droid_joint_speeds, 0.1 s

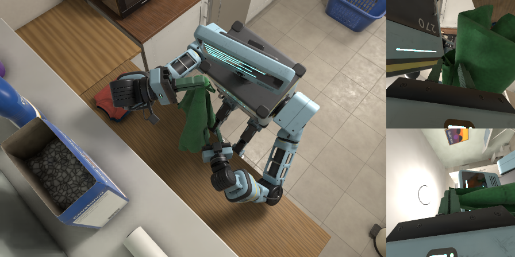R joints 129 -6 -17 43 144 -92 -124, 396 14 1548, -73 66 17, -12 12 -99, 3. L joints 75 24 -28 112 130 -87 -40, 340 48 1159, -58 -78 -21, 80 -60 0, 38. Torso joints 429. Base. Camera 691 257 2134, -29 -26 -92, -69 72 2

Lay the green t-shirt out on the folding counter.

[0.00, 0.00, 0.00, 0.00, 0.00, 0.00, 0.00, 1.00, 0.07, -0.02, 0.02, -0.01, 0.03, 0.01, 0.07, 0.66, 0.000, 0.000, 0.000, 0.00]
